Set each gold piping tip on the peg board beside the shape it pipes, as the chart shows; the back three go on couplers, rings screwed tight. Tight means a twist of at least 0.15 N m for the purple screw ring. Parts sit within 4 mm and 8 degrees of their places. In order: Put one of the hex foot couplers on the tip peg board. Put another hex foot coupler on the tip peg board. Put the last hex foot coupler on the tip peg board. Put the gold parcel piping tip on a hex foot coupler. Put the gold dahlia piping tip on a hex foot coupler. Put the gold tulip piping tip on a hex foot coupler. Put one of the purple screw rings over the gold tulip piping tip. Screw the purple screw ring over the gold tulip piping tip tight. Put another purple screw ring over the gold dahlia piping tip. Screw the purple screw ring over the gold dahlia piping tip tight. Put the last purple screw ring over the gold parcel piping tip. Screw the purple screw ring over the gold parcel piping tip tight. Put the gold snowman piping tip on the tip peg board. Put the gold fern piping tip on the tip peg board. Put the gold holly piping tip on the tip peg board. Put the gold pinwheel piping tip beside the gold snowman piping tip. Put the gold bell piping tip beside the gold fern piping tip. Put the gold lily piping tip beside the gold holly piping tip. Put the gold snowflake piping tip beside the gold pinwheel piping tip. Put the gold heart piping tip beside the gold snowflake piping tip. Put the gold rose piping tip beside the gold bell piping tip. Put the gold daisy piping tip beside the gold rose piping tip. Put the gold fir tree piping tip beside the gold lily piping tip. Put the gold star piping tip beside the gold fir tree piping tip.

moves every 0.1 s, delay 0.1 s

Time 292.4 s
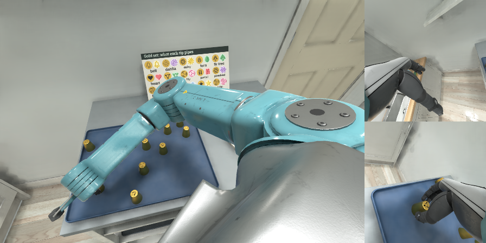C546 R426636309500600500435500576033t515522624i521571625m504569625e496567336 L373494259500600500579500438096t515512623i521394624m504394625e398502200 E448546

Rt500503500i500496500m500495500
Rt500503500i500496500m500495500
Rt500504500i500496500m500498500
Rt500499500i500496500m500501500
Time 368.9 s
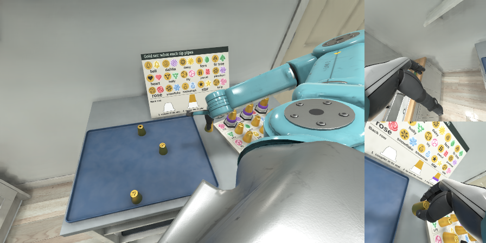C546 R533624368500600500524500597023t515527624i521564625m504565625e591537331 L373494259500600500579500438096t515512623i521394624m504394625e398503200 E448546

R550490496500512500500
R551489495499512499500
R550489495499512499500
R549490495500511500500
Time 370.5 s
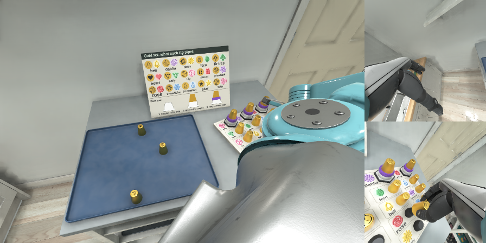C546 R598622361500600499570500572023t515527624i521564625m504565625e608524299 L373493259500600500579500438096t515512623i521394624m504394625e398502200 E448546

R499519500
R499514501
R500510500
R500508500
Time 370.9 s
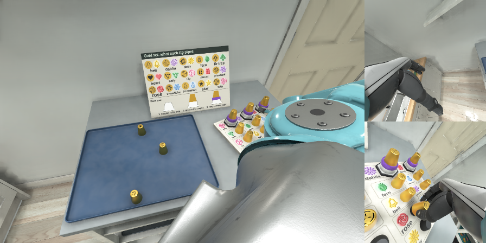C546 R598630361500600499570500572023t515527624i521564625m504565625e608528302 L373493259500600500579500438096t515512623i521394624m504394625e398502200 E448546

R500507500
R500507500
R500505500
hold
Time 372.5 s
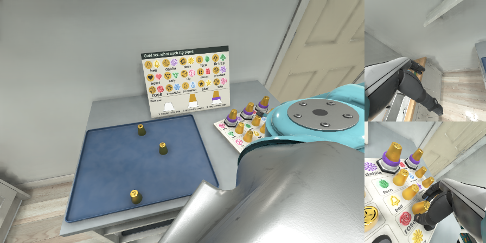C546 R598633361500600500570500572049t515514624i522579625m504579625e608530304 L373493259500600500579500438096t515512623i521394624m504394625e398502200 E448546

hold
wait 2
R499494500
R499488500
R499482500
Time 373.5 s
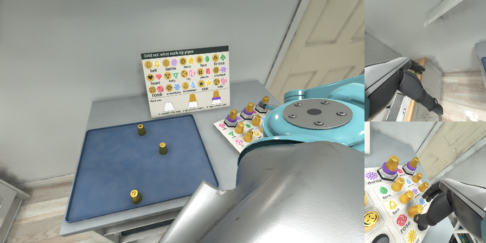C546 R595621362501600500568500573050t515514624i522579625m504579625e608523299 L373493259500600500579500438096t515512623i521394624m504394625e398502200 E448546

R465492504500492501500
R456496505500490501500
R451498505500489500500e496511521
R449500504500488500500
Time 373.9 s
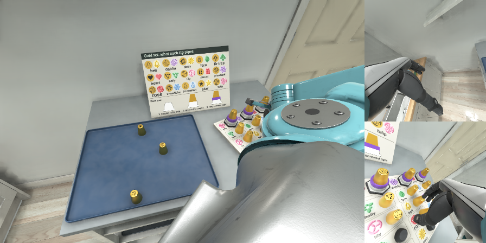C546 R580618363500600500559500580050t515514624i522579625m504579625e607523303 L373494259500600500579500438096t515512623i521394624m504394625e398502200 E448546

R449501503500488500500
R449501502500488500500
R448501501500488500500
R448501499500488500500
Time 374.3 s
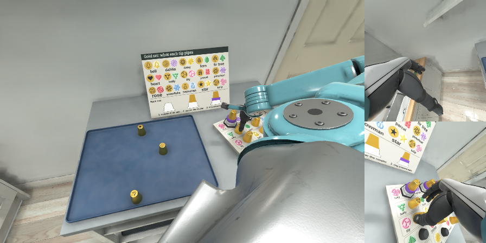C546 R556620365501600500542500591050t515514624i522579625m504579625e601531318 L373494259500600500579500438096t515512623i521394624m504394625e398503200 E448546

R448501497500488501500
R448502495500488501500
R448502494500488500500
R448502492500488500500
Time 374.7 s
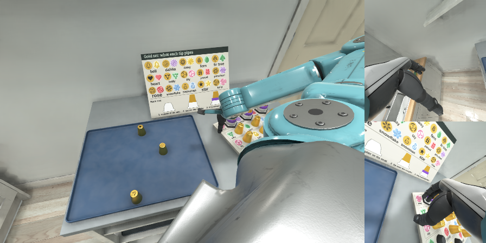C546 R536620363500600500528500596050t515514624i522579625m504579625e594536328 L373494259500600500579500438096t515512623i521394624m504394625e398503200 E448546

R448502490500488500500
R449501489500488500500
R450500488500488500500
R451500487500488501500
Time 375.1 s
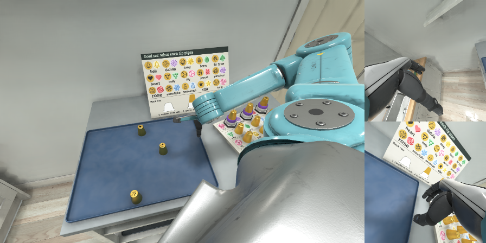C546 R514621359501600500510500599050t515514624i522579625m504579625e580543341 L373494259500600500579500438096t515512623i521394624m504394625e398503200 E448546

R452502485499488501500
R452503485499489500500
R454504485500489500500e457511515
R460504487500491500500
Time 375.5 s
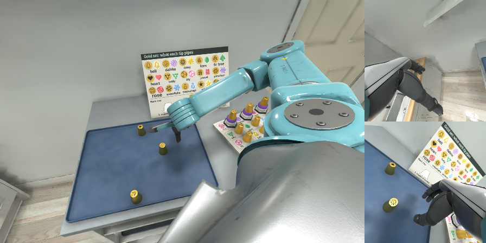C546 R493621353500600499493501600050t515514624i522579625m504579625e563549349 L373494259500600500579500438096t515512623i521394624m504394625e398503200 E448546

R468505491500493500500
R477510493500494500500
R485515494500496501500
R493520497500498501500
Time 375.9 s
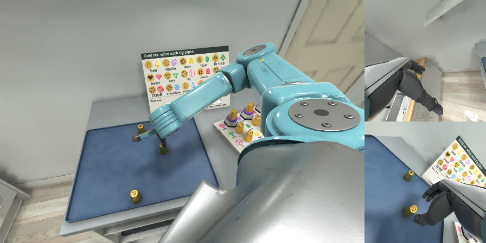C546 R480625349500600500483500598050t515514624i522579625m504579625e548553352 L373493259500600500579500438096t515512623i521394624m504394625e398502200 E448546

R498523499
R500520500
R501516500
R501513500
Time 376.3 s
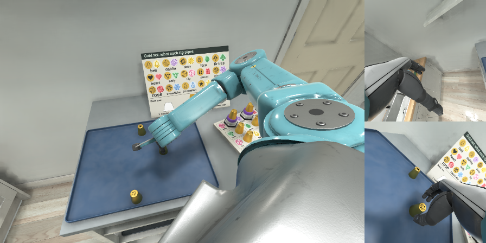C546 R480633348500600500482500598050t515514624i522579625m504579625e546556352 L373493259500600500579500438096t515512623i521394624m504394625e398502200 E448546

R500510500
R500506499
hold
hold
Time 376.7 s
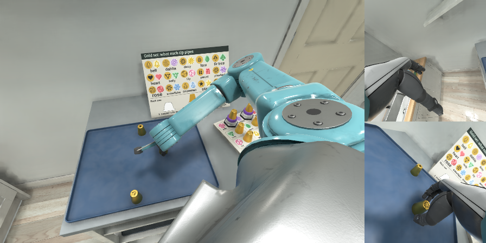C546 R480636348500600500482500598050t515514624i522579625m504579625e545559351 L373493259500600500579500438096t515512623i521394624m504394625e398502200 E448546

hold
Rt500506500i500495500m500496500
hold
Ri500495500m500496500
Rt500504500i500495500m500496500
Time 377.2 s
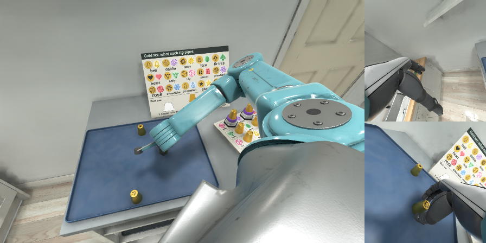C546 R480636348500600500482500598042t515519624i521575625m504576625e545558351 L373493259500600500579500438096t515512623i521394624m504394625e398502200 E448546

Rt500504500i500495500m500496500
Ri500495500m500496500
Rt500504500i500495500m500496500
Rt500504500i500495500m500496500
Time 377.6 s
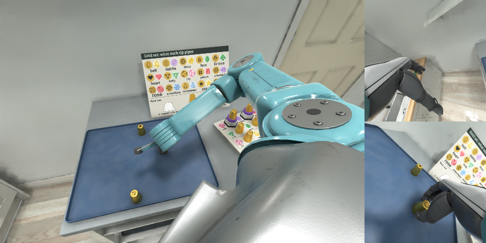C546 R480636348500600500482500598031t515523624i521569625m504570625e545558351 L373493259500600500579500438096t515512623i521394624m504394625e398502200 E448546

Rt500504500i500495500m500496500
Rt500504500i500495500m500496500
Rt500499500i500499500m500496501
Rm500496501
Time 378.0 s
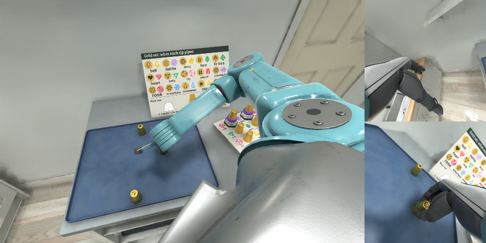C546 R480636348500600500482500598025t515525625i522565626m504566625e545558351 L373493259500600500579500438096t515512623i521394624m504394625e398502200 E448546

Rm500495500
Rt500504499i499497499m500500499
Rt501509499i499494499m500499499
Rt501514497i499492498m500498499
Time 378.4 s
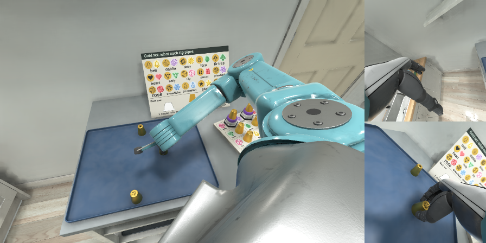C546 R480636348500600500482500598025t515524624i521564625m504564625e545558351 L373493259500600500579500438096t515512623i521394624m504394625e398502200 E448546

Rt501512498m500497499
R500499500t501509498i500494498
R499495501
R500489501
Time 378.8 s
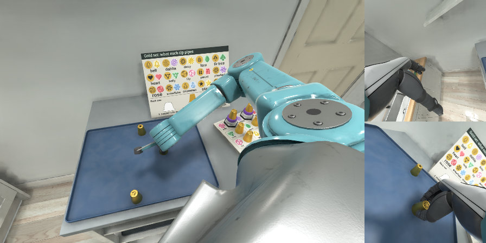C546 R480636348500600500482500598023t515526624i521564625m504564625e545558351 L373493259500600500579500438096t515512623i521394624m504394625e398502200 E448546

R503484501
R509481503500502500500e510487501
R519484507500505500500
R530489510500507500500
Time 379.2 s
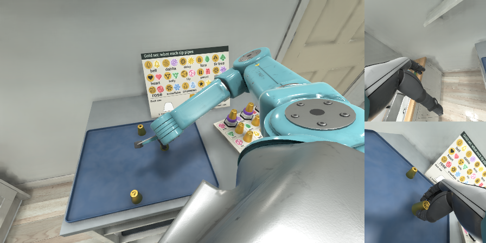C546 R482629349500600500484500599023t515526624i521564625m504564625e548555352 L373494259500600500579500438096t515512623i521394624m504394625e398502200 E448546

R540493513500508499500
R546495515500510499500
R548495515500511500500
R549495514500511500500
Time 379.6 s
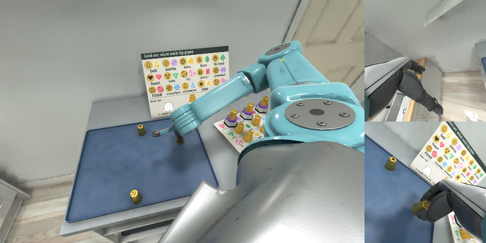C546 R500626355500600500497500600023t515526624i521564625m504564625e563550349 L373494259500600500579500438096t515512623i521394624m504394625e398502200 E448546

R549495513500511500500
R548495513500511500500
R549495510500511499500
R551495507500511499500
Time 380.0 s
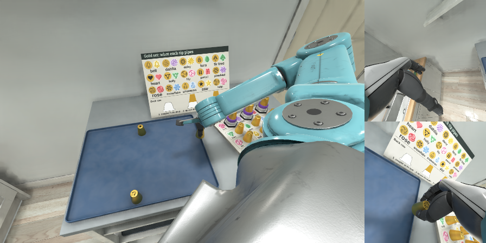C546 R521624361500600500513500599023t515526624i521564625m504564625e580543340 L373494259500600500579500438096t515512623i521394624m504394625e398502200 E448546

R552494505500511500500
R552493503500512500500e533482466
R552493501500512500500
R551493499500511500500
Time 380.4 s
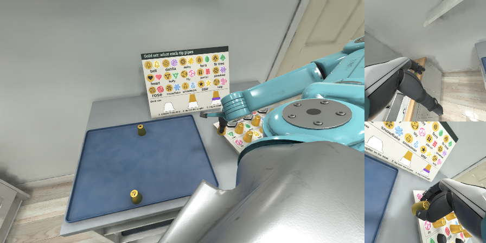C546 R543622362500600500530500595023t515526624i521564625m504564625e594535327 L373494259500600500579500438096t515512623i521394624m504394625e398502200 E448546

R552494497500511499500
R551494495500511499500t500508498
R550494493500511500500
R550494491500511500500
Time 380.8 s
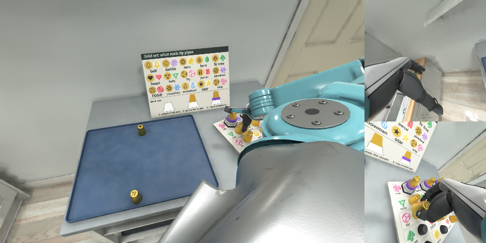C546 R567619360500600500547500588023t515526624i521564625m504564625e605525309 L373494259500600500579500438096t515512623i521394624m504394625e398502200 E448546

R549495489500512500500
R549496487500511499500
R550497487500511499500e506489468
R548498487500510500500e502486475
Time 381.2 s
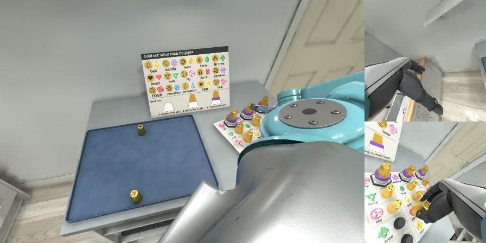C546 R586617356501600500559500581023t514526624i521564625m504564625e607520298 L373494259500600500579500438096t515512623i521394624m504394625e398502200 E448546

R540501489500509500500e496482491
R531504491500507500500e493483503
R522508493500505500500
R516513495500504499500
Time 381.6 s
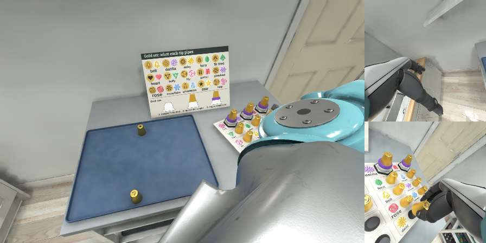C546 R603618351500600500569500573023t514526624i521564625m504564625e606513293 L373494259500600500579500438096t515512623i521394624m504394625e398502200 E448546

R508520497
R502524499
R499522501500500500500
R499518501
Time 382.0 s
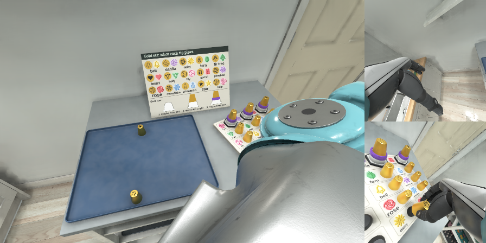C546 R605627350500600500570500571023t514526624i521564625m504564625e608521295 L373494259500600500579500438096t515512623i521394624m504394625e398502200 E448546

R499514500
R500510500
R500508500
R500507501
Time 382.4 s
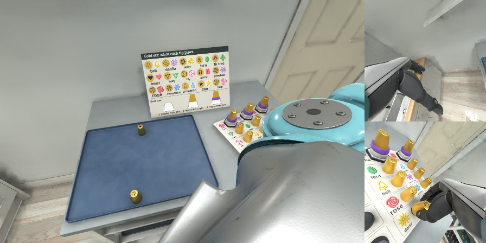C546 R605632350500600500570500571023t514526624i521564625m504564625e609524297 L373494259500600500579500438096t515512623i521394624m504394625e398502200 E448546

R500504501
R500501500
Rt502510498i500494499
Rt502509498i500495499
Rt502510498i499494498
Rt501505499i499497499m500499499
Rt499500500i500500499m500499500
Rt500499500i500501500m500501500
Rt500498500i500502500m500502500
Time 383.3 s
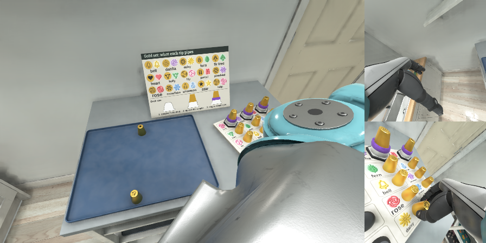C546 R605633350500600500570500571026t514524624i521565625m504565625e609526297 L373494259500600500579500438096t515512623i521394624m504394625e398502200 E448546

Rt500498500i500502500m500503500
Rt500497500i500503500m500503500
Rt500492500i500510500m500510500
Rt501490500i500513500m500512500
Rt501493500
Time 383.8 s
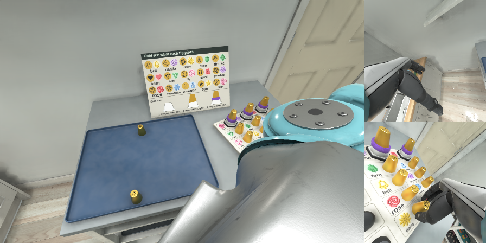C546 R605633350500600500570500571042t514517624i521574625m504574625e609526297 L373494259500600500579500438096t515512623i521394624m504394625e398502200 E448546

hold
hold
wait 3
R500494500
R500488500
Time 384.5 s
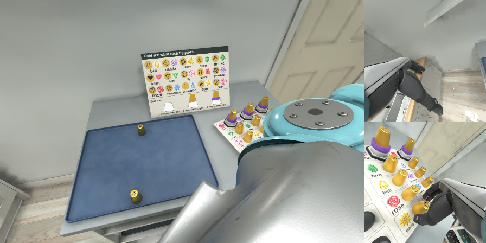C546 R605633350500600500570500571050t515514624i521579625m504579625e609526298 L373494259500600500579500438096t515512623i521394624m504394625e398502200 E448546

R500481499
R499477498
R498473500
R494473502500499500500
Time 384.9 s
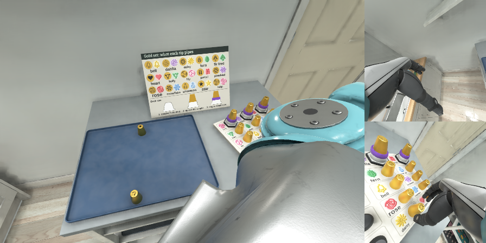C546 R605626350501600500570500571050t515514624i521579625m504579625e608519295 L373494259500600500579500438096t515512623i521394624m504394625e398502200 E448546

R484480506500497501500
R474488510500495501500
R464494515500493500500
R457496517500492500500
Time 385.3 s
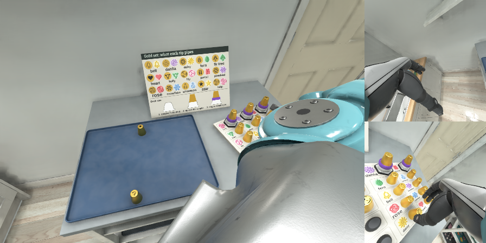C546 R596617353500600500566500575050t515514624i521579625m504579625e605513297 L373494259500600500579500438096t515512623i521394624m504394625e398502200 E448546

R453499518500492500500
R451501518500492500500
R450502517500491500500
R449502516500491500500
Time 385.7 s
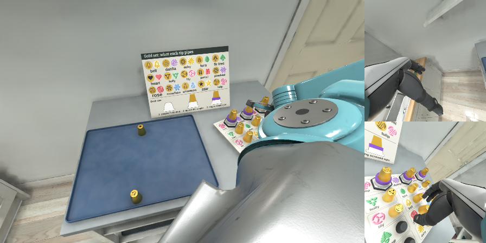C546 R579616360500600500558500581050t515514624i521579625m504579625e604517306 L373494259500600500579500438096t515512623i521394624m504394625e398502200 E448546

R449502515500491500500
R450502513500490500500
R451502509500490500500
R450503506500490501500
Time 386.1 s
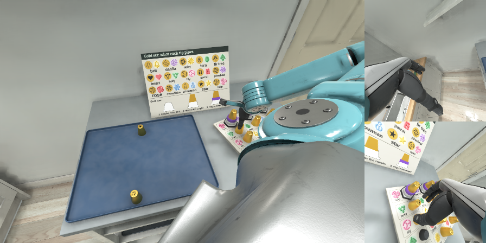C546 R555617367501600499545500589050t515514624i521579625m504579625e597527323 L373494259500600500579500438096t515512623i521394624m504394625e398502200 E448546

R449504503500490501500
R449505500500489500500
R449504496500489500500
R450503492500489500500
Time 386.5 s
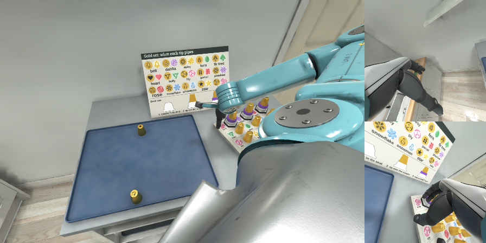C546 R533619368500600499530500595050t515514624i521579625m504579625e587536335 L373494259500600500579500438096t515512623i521394624m504394625e398502200 E448546

R450502488500489500500
R450502485500489501500
R452503479500489501500
R455504474500489500500
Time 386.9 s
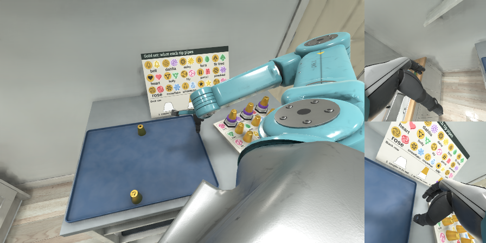C546 R514620363500600499517501599050t515514624i521579625m504579625e577544342 L373494259500600500579500438096t515512623i521394624m504394625e398502200 E448546

R459505469500489500500e463521514
R461505466500490500500
R462504464500490500500
R463503462500490500500
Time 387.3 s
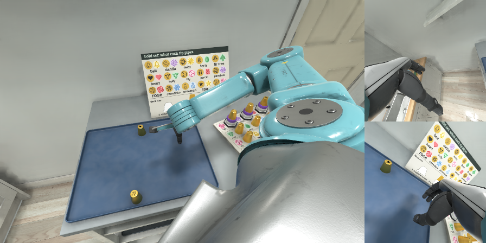C546 R496622351500600500501500600050t515514624i521579625m504579625e562554349 L373494259500600500579500438096t515512623i521394624m504394625e398502200 E448546

R465502461500490501500e456520504
R468502459500491500500
R470502458500491500500
R472503458500491500500
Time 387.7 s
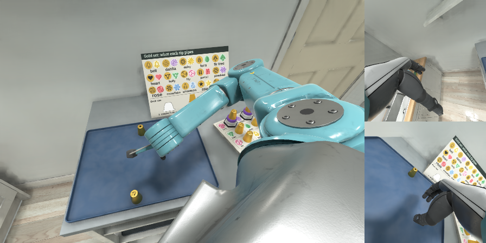C546 R479623332500600500485500599050t515514624i521579625m504579625e538565350 L373494259500600500579500438096t515512623i521394624m504394625e398502200 E448546

R473503458500491500500e455519489
R473503457499492500500
R475503460499493500500e457513484
R479504464500493500500e460505485
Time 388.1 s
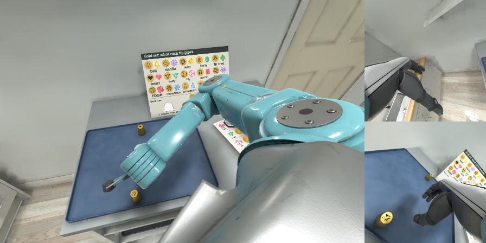C546 R469624316500600500474500597050t515514624i521579625m504579625e523572345 L373494259500600500579500438096t515512623i521394624m504394625e398502200 E448546

R484506471500494500500e467501488
R489509477500496500500
R493514486500497500500
R497519494e497506495
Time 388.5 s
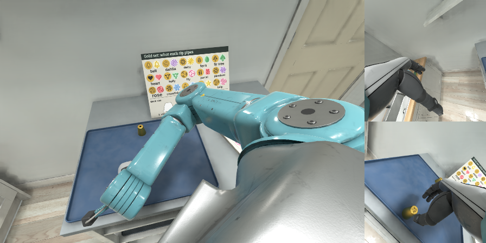C546 R461627303501600500466500594050t515514624i521579625m504579625e509574340 L373494259500600500579500438096t515512623i521394624m504394625e398502200 E448546

R499519498
R500515500
R500512500
R500510500
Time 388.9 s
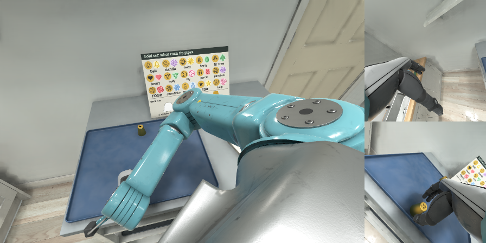C546 R460634301501600500465500594050t515514624i521579625m504579625e508577338 L373494259500600500579500438096t515512623i521394624m504394625e398502200 E448546

R500506500
hold
hold
Rt500504500i500497500m501497500
Rt500506500i500495500m501495500
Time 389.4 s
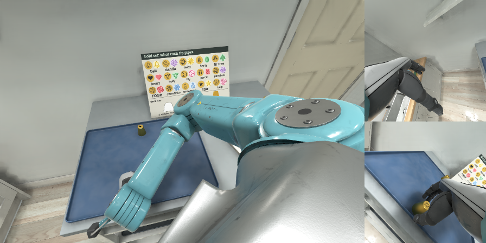C546 R460637301501600500465500594050t515514624i521579625m504579625e509578337 L373494259500600500579500438096t515512623i521394624m504394625e398502200 E448546

Rt500506500
Rt500505500i500496500m500495500
Rt500504500i500496500m500495500
Rt500503500i500496500m500495500
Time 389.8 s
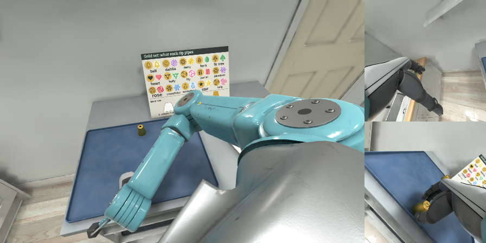C546 R460637301501600500465500594038t515521624i521574625m504573625e509578337 L373494259500600500579500438096t515512623i521394624m504394625e398502200 E448546

Rt500503500i500496500m500495500
Rt500504500i500496500m500495500
Ri500496500m500495500
Rt500504500i500496500m500495500
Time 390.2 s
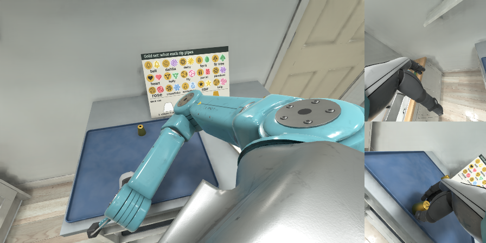C546 R460637301501600500465500594028t515525624i521568625m504566625e509578337 L373494259500600500579500438096t515512623i521394624m504394625e398502200 E448546

Rt500504500i500496500m500495500
Rt500499500i500496500m500501500
Ri500496500
Rt500504499i500499500m500498499
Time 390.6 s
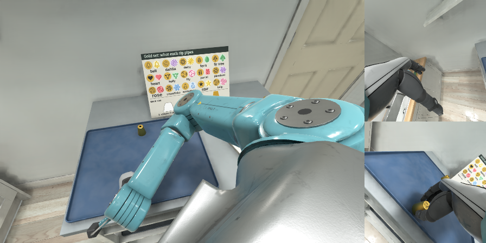C546 R460637301501600500465500594026t515524625i521565625m504565626e509578337 L373494259500600500579500438096t515512623i521394624m504394625e398502200 E448546

Rt500510498i500498499m500495499
hold
Rt500508499m500497499
Ri500497499m500496499
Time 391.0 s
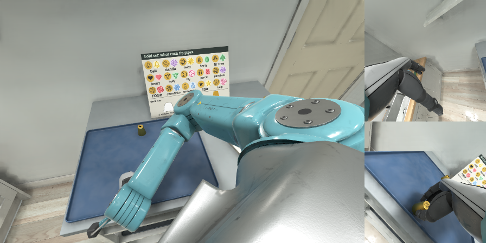C546 R460637301501600500465500594023t515526624i521565625m504565626e509578337 L373494259500600500579500438096t515512623i521394624m504394625e398502200 E448546

R500497500t500509498i499496499
R500492500
R501487503m500495498
R502483506500502500500i500496499
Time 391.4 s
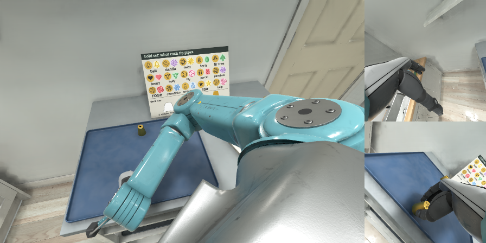C546 R460634301501600500465500594023t516527624i521565625m504565626e508578337 L373494259500600500579500438096t515512623i521394624m504394625e398502200 E448546

R506483514500504500500e508488511
R512487524500506500500
R518492534500508500500
R522495541500509500500
